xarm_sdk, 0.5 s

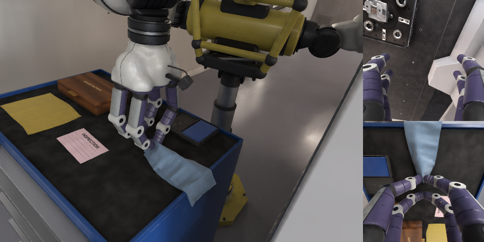R 817 -45 47, 1 0 -100, 97 -24 1, 0, tips 29 -14 232, 29 12 232, -29 9 231, -29 -10 231. L 517 867 134, 0 0 -100, 0 -100 0, 202, tips 29 117 235, 29 -117 234, -29 -117 234, -29 117 234. Camera 1249 206 417, -79 -29 -54, -40 91 10
right.set_servo_cartesian([817.0, -44.5, 46.9, 179.3, -0.1, 76.3])
right.set_gripper_position(1)
right.move_thumb(29.4, -14.0, 232.4)
right.move_index(29.5, 11.7, 231.5)
right.move_middle(-29.5, 9.3, 231.1)
right.move_ring(-29.5, -9.7, 230.9)
left.set_servo_cartesian([517.4, 867.2, 134.0, 179.9, -0.2, 0.0])
left.set_gripper_position(850)
left.move_thumb(29.5, 116.9, 234.5)
left.move_index(29.5, -116.9, 234.5)
left.move_middle(-29.5, -116.9, 234.5)
left.move_ring(-29.5, 116.9, 234.5)

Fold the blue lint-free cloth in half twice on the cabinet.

right.set_servo_cartesian([802.5, -100.4, 33.1, 180.0, 0.2, 76.3])
right.set_gripper_position(0)
right.move_thumb(29.4, 6.0, 223.0)
right.move_index(29.5, -16.3, 217.5)
right.move_middle(-29.5, -17.4, 217.8)
right.move_ring(-29.5, 16.8, 217.3)
left.set_servo_cartesian([517.1, 867.4, 133.6, 180.0, 0.0, 0.0])
